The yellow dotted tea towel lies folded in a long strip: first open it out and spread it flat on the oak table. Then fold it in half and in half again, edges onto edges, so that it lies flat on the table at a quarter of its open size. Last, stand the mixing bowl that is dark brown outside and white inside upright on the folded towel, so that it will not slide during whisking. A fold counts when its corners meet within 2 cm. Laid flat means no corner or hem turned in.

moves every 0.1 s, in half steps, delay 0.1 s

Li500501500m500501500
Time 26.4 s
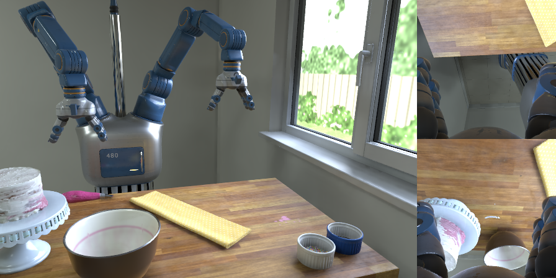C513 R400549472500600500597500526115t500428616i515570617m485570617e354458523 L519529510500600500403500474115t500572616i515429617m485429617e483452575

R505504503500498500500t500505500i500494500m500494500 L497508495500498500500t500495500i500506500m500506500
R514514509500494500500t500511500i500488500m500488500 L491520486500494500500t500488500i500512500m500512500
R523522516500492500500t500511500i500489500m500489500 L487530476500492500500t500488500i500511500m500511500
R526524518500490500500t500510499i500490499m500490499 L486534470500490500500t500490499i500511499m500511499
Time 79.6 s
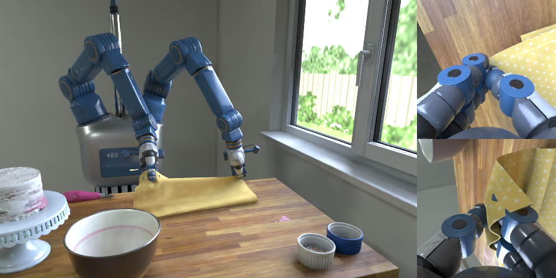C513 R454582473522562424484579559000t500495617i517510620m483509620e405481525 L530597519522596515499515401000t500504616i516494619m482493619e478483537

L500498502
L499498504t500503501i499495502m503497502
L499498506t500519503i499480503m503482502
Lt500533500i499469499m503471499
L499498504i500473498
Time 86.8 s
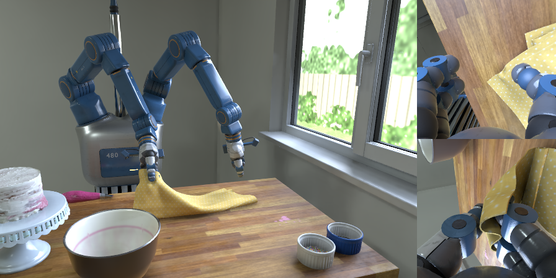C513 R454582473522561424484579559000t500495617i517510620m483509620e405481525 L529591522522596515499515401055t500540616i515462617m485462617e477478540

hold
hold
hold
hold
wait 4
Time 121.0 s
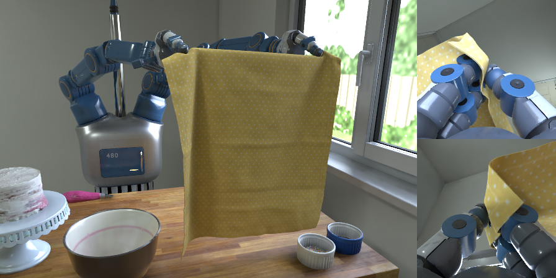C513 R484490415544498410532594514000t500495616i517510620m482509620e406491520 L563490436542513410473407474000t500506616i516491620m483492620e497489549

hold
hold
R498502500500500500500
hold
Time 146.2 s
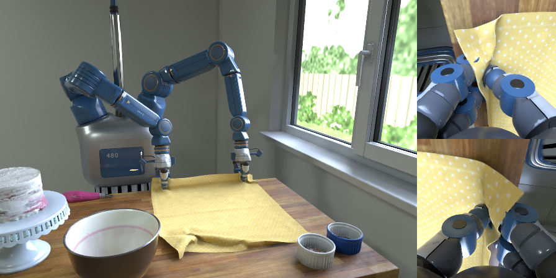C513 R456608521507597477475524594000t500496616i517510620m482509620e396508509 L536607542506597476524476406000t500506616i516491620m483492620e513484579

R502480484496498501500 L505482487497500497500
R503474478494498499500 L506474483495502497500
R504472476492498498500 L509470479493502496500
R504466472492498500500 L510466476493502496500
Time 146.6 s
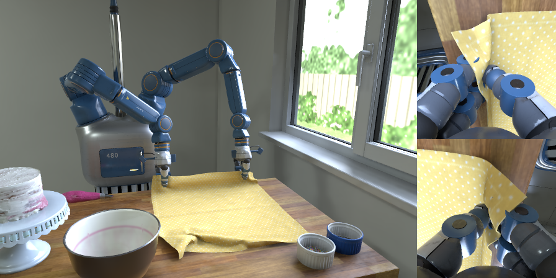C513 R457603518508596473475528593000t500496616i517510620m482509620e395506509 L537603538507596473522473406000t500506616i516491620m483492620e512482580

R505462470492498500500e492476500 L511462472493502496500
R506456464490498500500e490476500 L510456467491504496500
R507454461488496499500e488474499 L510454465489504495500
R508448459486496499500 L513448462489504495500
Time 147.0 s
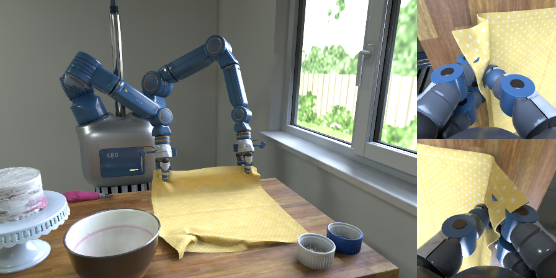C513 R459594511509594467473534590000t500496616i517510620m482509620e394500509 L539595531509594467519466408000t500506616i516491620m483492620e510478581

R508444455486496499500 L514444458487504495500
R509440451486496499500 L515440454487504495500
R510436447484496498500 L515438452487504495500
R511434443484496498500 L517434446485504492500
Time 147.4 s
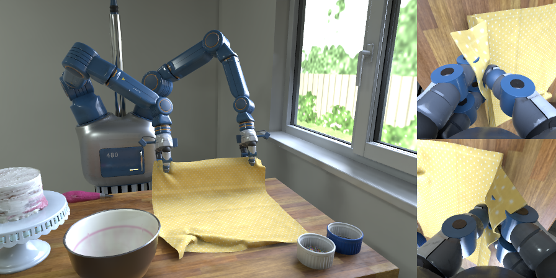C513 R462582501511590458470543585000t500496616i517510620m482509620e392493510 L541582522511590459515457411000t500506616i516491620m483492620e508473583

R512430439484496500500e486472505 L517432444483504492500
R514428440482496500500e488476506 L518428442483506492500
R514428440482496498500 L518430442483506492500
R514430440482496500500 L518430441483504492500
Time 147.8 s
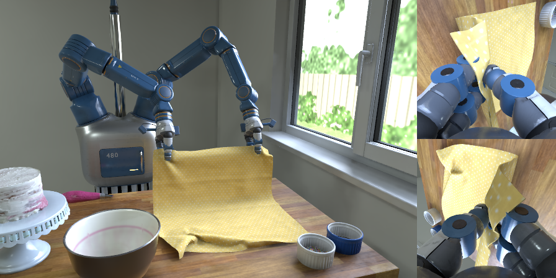C513 R465567489514584448468554578000t500496616i517510620m482509620e389486511 L544567509513584448509447416000t500506616i516491620m483492620e506469585

R513430437482496500500 L518430442485504492500e498496501
R513428437482496500500 L518430441485504492500
R513430437482496500500 L518432441483504492500
R513430435482496500500 L516432438483504492500
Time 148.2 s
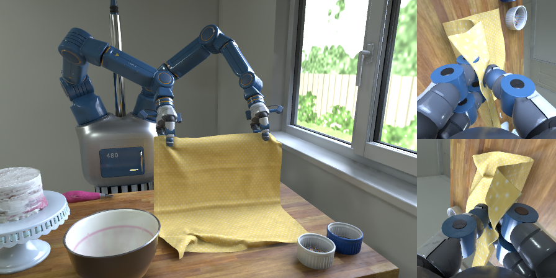C513 R468552476516577438466563570000t500496616i517510620m482509620e388481513 L548552496516577438503437422000t500506616i516491620m483492620e505468585

R515430436482496500500e500496502 L518434439484504490500
R515430436482496500500 L518434439484504490500
R513432433484496500500 L518434439485504492500
R515432434482498498500 L518432439485502492500
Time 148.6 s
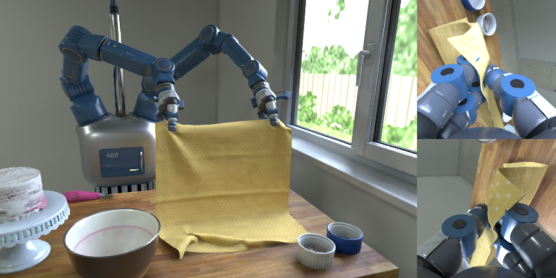C513 R472538462519569430464571560000t500496616i517510620m482508620e388480515 L551538482518569429496429430000t500506616i516491620m483492620e504468582

R515434434482498498500 L518434439483502492500
R513434435482498498500 L519434437483502492500
R513432433482500498500 L519436437483500494500
R514432431482500496500 L519436437485500494500
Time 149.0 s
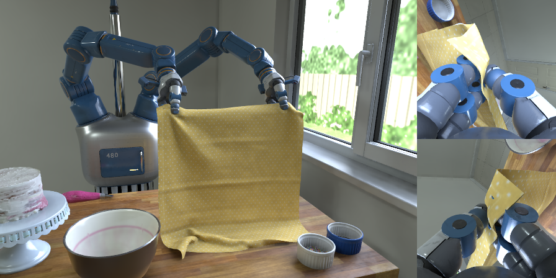C513 R476523448521559422464579550000t500496616i517510620m482508620e392480516 L555523468520559422491422438000t500506616i516491620m483492620e504471575

R515434434481500495500 L519438437484500496500
R515436434479498495500 L519438437482498496500
R515436436479496495500 L519438437481498495500
R512440439477494493500 L516444442479496493500
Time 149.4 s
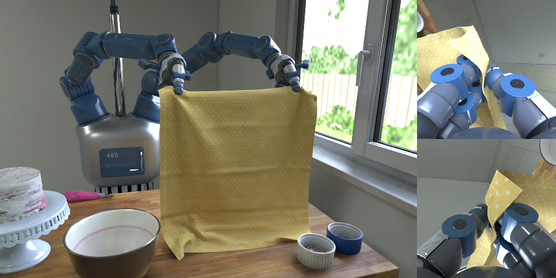C513 R480510434524548415466586539000t500496616i517510620m482508620e398484518 L559509454522549415488415448000t500506616i516491620m483492620e503477566

R511446445473492492500 L514450448479494493500
R506456456474488490500 L511460460477492493500
R504466466476486490500 L509470469477492493500
R502474472478488491500 L507474477479492493500
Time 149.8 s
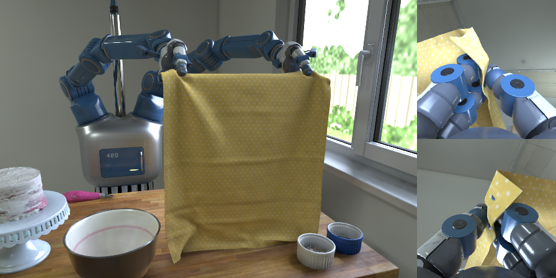C513 R482499423533531411470593521000t500496616i517510620m482508620e403489518 L561500444527534410486409462000t500506616i516491620m483492620e501485556

R504478476479488493500 L506478481479492493500
R503482480483488494500e487512487 L506480483481492492500
R502482482485488494500 L506484483485494494500
R500484482485490492500 L504486484485494494500
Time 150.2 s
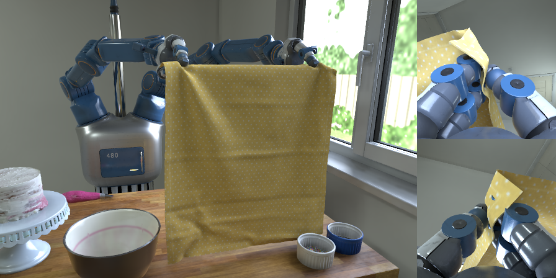C513 R483495419542517411474596506000t500496616i517510620m482508620e400490516 L562495439533520408483405474000t500506616i516491620m483492620e501489554

R500484484487492493500 L503488488487494495500
R501488488489494495500 L504488493490496498500
R500490490490496498500 L504488493490498498500
R498494491492496498500 L503492495493498496500
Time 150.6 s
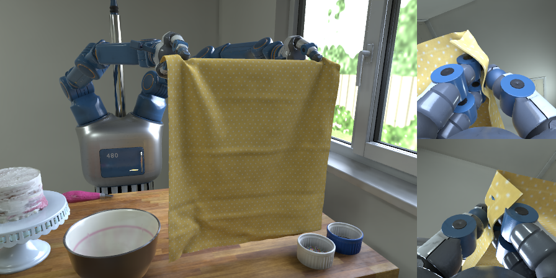C513 R484492416548507412478597496000t500496616i517510620m482508620e400493515 L563492436537511408481404481000t500506616i516491620m483492620e500492551

R497494493495496497500 L503496497495496497500
R497496497496498499500 L500496498
hold
hold
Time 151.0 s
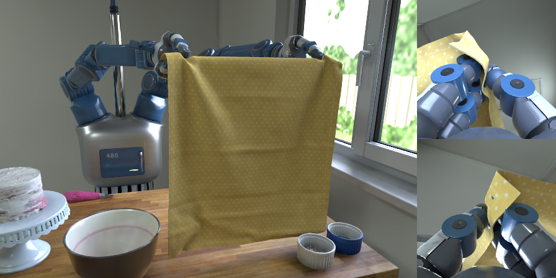C513 R484492415550504413479597492000t500496616i517510620m482508620e400494515 L563492435539507408480403484000t500506616i516491620m483492620e500494550

hold
hold
hold
hold
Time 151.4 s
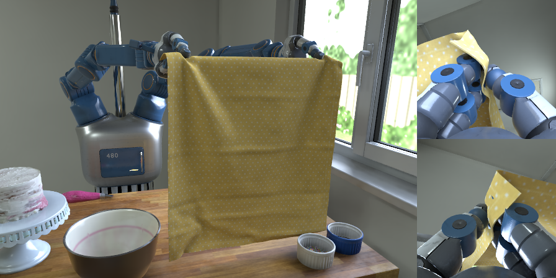C513 R484492415550504413479597492000t500496616i517510620m482508620e400494515 L563492435539507408480403484000t500506616i516491620m483492620e500494550

hold
hold
hold
hold
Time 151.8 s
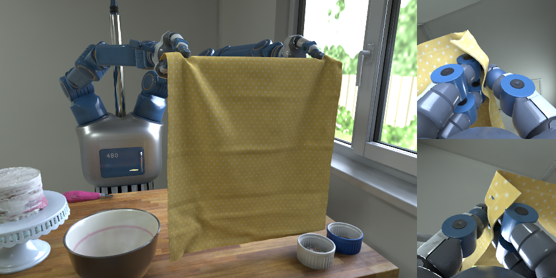C513 R484492415550504413479597492000t500496616i517510620m482508620e400494515 L563492435539507408480403484000t500506616i516491620m483492620e500494550

hold
hold
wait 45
R492504527508508502500 L493504529507504504500
R483512556516514504500 L486512558513508507500
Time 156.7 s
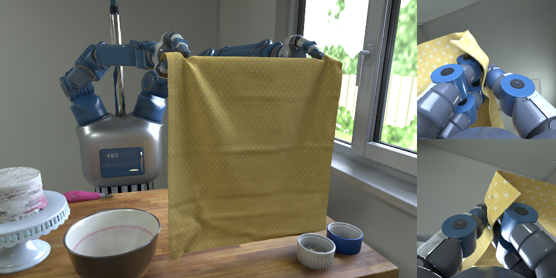C513 R484492415549504413478597493000t500496616i518509620m482508620e400494515 L563492435538508408480403484000t500506616i516491620m483492620e500494550

R477510573519516505500 L484512578514508509500
R478512575521518505500 L482512578516508510500
R480516569521518505500e480456514 L481516572518508510500
R481518563521518507500e485464513 L482520568518508510500
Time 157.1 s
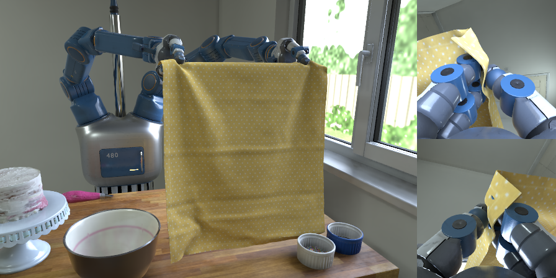C513 R480495431538518409476597509000t500496616i518509620m482508620e392480516 L559495451532520407485404474000t500506616i516491620m483492620e506481567

R481520565521518507500e492468515 L484520570518508510500
R479574583532516505500e492480508 L482574588527506515500e505470565
R474656603546516505500e489502493 L475658607540504522500e507482559
R469682614550514506500e489512487 L472686621544500523500e502484552
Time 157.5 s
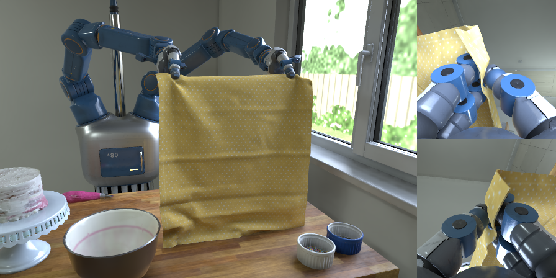C513 R476508448526539411474591532000t500496616i518509620m482508620e389473519 L555507468525539411493409459000t500506616i516491620m483492620e506471581

R468662620544508504500e488508489 L470664627540496522500e496480551
R465634623538506503500e490506491 L468634628537496519500
R466614621536508502500e496510491 L468614628533494516500
R469604614536506502500e500516490 L470604620531494516500
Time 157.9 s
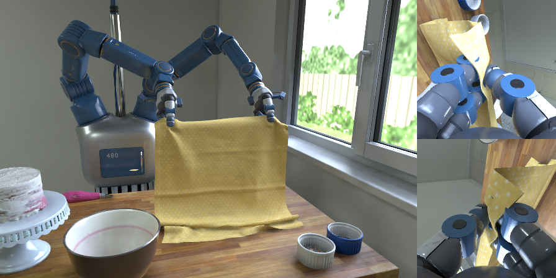C513 R469540473520564426475576560000t500496616i518509620m482508620e387475517 L548540493519565426506424435000t500506616i516491620m483492620e506468592

R472600602534506504500e503522488 L475600609533494516500
R474592595532506505500e507526487 L477594599532494514500
R477588591532504505500 L478588595530494511500
R478582585530504505500 L479582592526494510500
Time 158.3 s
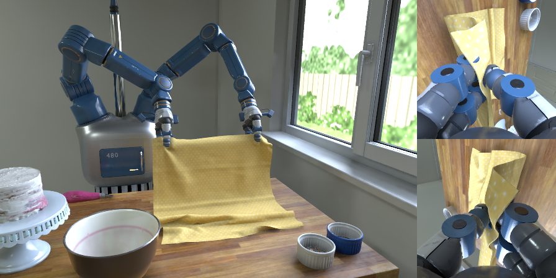C513 R463561495515581443476559577000t500496616i518509620m482508620e388479515 L543561515515581443516441421000t500506616i516491620m483492620e505465595

R479578579526506504500 L480576586524494510500i499504499
R481572572524504504500 L482570578522496509500
R483564564522502503500e511536490 L484562568521498507500
R485554554518502504500e509536490 L486552558519500505500
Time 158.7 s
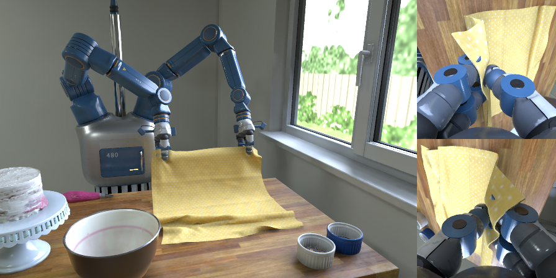C513 R459577512511590458477543587000t500496616i518509620m482508620e391485513 L538577532511590458522456413000t500506616i516491620m483492620e506466594

R487544546516500504500 L488542551518500504500
R492534535512500503500 L492532541514498503500
R494526527508500502500 L495524530508498502500
R495516519506500501500 L497514522506500501500
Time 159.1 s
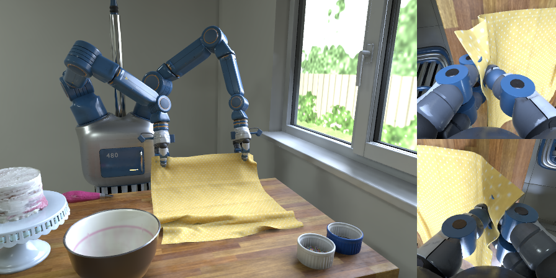C513 R456585521509594467476534591000t500496616i518509620m482508620e393491511 L536585541508594467524466409000t500506616i516491620m483492620e506468591

R497510512 L499508514
L500502508
R500502502502500500500
R500502500 L501500504
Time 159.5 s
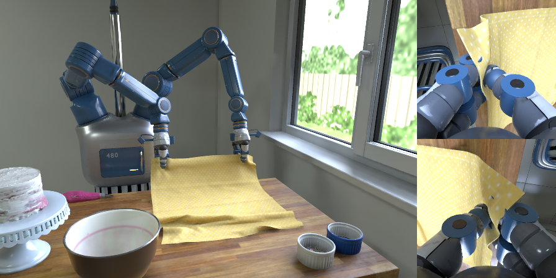C513 R456587523508595468476533591000t500496616i518509620m482508620e394493511 L536587543508595469523468408000t500506616i516491620m482492620e507469590

hold
hold
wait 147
R499488504 L500486508
R498476508 L499474512
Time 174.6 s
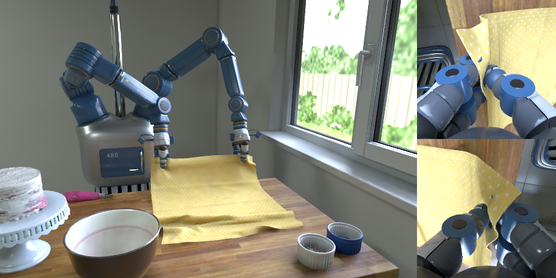C513 R456587523508595469476532592000t500496616i518509620m482508620e394493511 L535587543508595469523468408000t500506616i516491620m482492620e507469590

R495468511498498500500 L496466516499500498500
R495464513 L494462517
R494456515498498500500e488474506 L495454519498502500500
R494450517496498499500 L495448519498502500500
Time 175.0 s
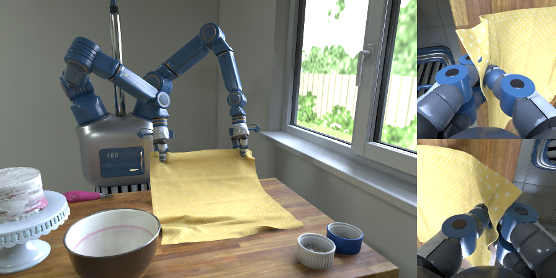C513 R455581525508594468475533591000t500496616i518509620m482508620e392488513 L534581546509594468523467408000t500506616i516491620m482492620e503464594

R492444517 L493442521496502499500
R492436519496498499500 L493434521
R492430519496498501500 L493428523497502497500
R493424521496498501500e481456518 L493424523497502497500
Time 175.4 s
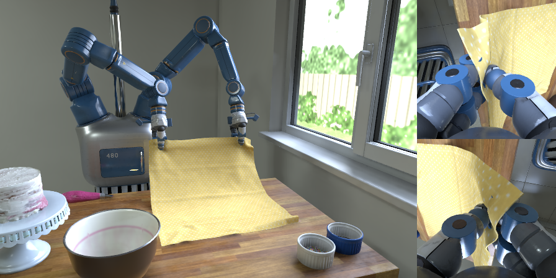C513 R453568529509593466474536590000t500496616i518509620m482508620e389479515 L533569549509594466521465409000t500506616i516491620m482492620e496455601

R493418521496498499500e475454519 L493418523496502499500
R491414521496496499500e472450522 L491412522496504499500
R489412520496496501500e473450527 L491410522497504497500
R492412519494498501500e473454527 L491410522495502497500
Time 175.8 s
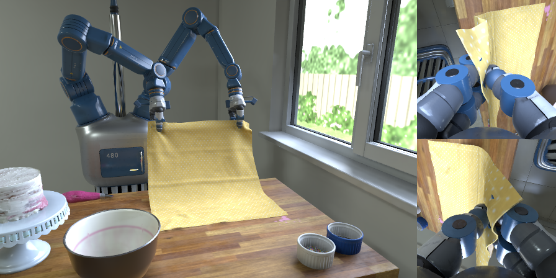C513 R451551533510592463472539588000t500496616i518509620m482508620e384469520 L531551554510592463518462409000t500506616i516491620m482492620e483445606

R494412519494498501500 L491412522494502499500
R492410519496496501500 L493410521496504499500
R492410517496496501500 L494410517497504497500e431478498
R493410513496496501500 L492410515495502497500
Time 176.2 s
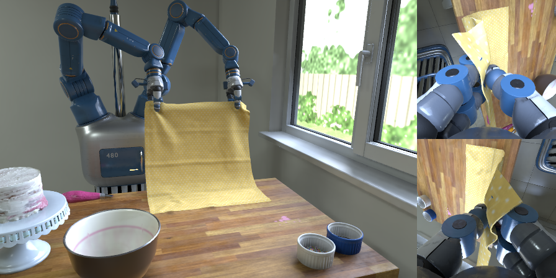C513 R449532537511591459470542585000t500496616i518509620m482508620e378459526 L529532558511591459515458410000t500506616i516491620m482492620e467438608

R496412507496496499500 L493412511494502499500
R497416505496498499500e477476521 L496416507496504499500
R497422503496498501500e484482517 L499424506496502499500
R498428500496498501500 L498430501497502497500
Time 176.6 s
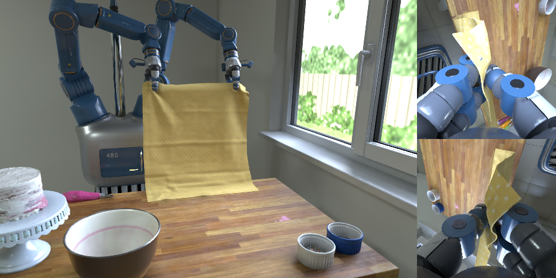C513 R448513539512589456468545583000t500496616i518509620m482508620e372452532 L527513560512589456512455412000t500506616i516491620m482492620e454435608

R498436500496498499500 L498434501497502497500
R498440500496498499500 L498440501
R500448500496498501500 L498448501498502500500
R500454500 L500456502498502500500
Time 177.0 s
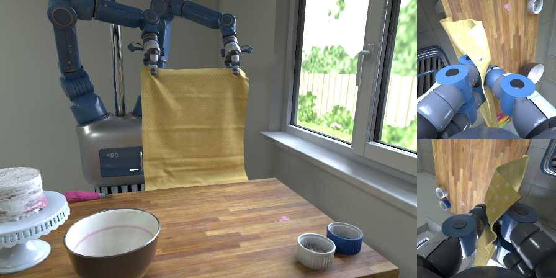C513 R447499539512588454466548581000t500496616i518509620m482508620e369448536 L527499560513588454510453413000t500506616i516491620m482492620e448434608

R500460498498498500500 L501462502498500500500
R500466498 L500466502498500500500
R500472500 L500474502498500500500
R500478500498500500500 L500480502498500500500
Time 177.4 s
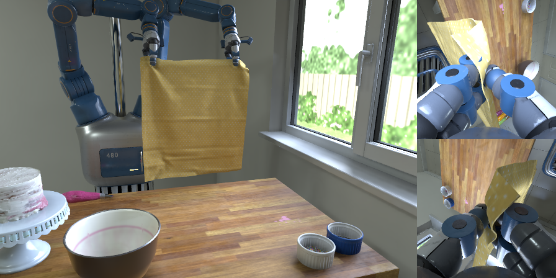C513 R447491539512587452465549580000t500496616i518509620m482508620e367447538 L526491560513587452508451413000t500506616i516491620m482492620e446434609

hold
hold
hold
hold
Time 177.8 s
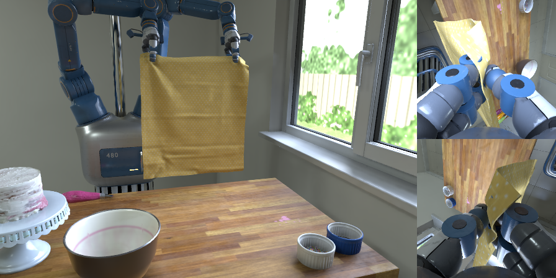C513 R446488540512586451465550579000t500496616i518509620m482508620e367446539 L526488560513587452508451413000t500506616i516491620m482492620e446434609

hold
hold
hold
hold
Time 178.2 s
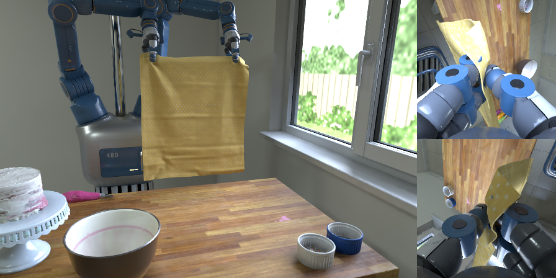C513 R446488539512586451465550579000t500496616i518509620m482508620e367446539 L526488560513587452508451413000t500506616i516491620m482492620e446434609

hold
hold
hold
hold
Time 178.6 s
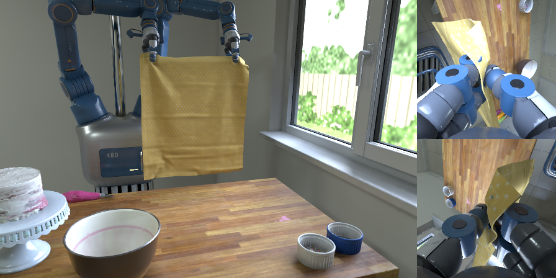C513 R446488539512586451465550579000t500496616i518509620m482508620e367446539 L526488560513587452508451413000t500506616i516491620m482492620e446434609

hold
hold
hold
hold
